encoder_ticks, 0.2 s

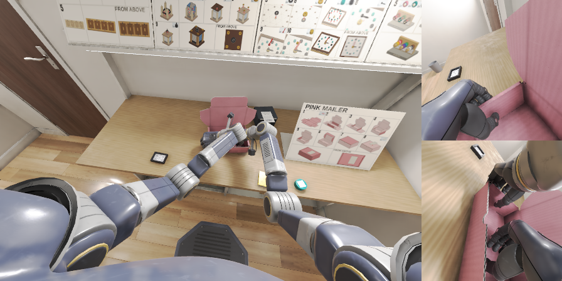R joints -5 34 0 55 36 -68 -83, 593 -61 799, 23 -1 -97, 23 97 4, 21, tips 15 30 124, 21 66 126, 4 66 125, -13 66 122, -27 69 109. L joints -26 45 -15 40 -32 -96 132, 579 79 813, 31 6 -95, 3 -100 -6, 8, tips 17 -39 120, 20 -63 124, 4 -62 123, -13 -65 121, -27 -67 110. Torso joints 620. Base. Camera 105 9 1472, 59 8 -81, 14 -99 0
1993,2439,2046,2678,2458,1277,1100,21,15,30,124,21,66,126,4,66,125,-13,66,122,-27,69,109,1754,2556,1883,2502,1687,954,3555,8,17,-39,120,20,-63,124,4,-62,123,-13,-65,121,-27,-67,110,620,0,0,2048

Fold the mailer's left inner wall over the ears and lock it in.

1993,2438,2044,2664,2451,1284,1096,21,15,28,124,21,64,125,4,65,125,-13,66,122,-27,69,109,1756,2555,1883,2504,1688,952,3553,0,19,-64,109,20,-42,116,4,-55,120,-13,-64,121,-27,-65,110,619,0,0,2048
